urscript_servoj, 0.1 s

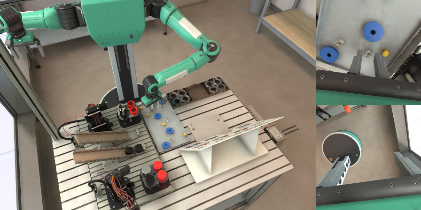R joints 110 98 -76 134 -67 116 -139, 295 -449 1169, -1 -1 -100, 0 -100 1, 110. L joints 69 35 -92 108 -111 82 -79, 502 116 833, 0 0 -100, 44 -90 0, 26. Torso joints 660. Base. Camera 1332 -14 1926, -61 12 -78, 21 98 -1
servoj([1.9131, 1.7174, -1.3207, 2.3455, -1.1699, 2.0283, -2.4285]) # right
rq_move(0) # right
servoj([1.2038, 0.6156, -1.6023, 1.8916, -1.9352, 1.4397, -1.3764]) # left
rq_move(195) # left
set_torso([0.660])
set_base([0.000, 0.000, 0.0000])

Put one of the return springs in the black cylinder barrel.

servoj([1.1972, 0.6161, -1.6059, 1.8872, -1.9423, 1.4331, -1.3791]) # left
set_base([0.000, 0.000, 0.0003])
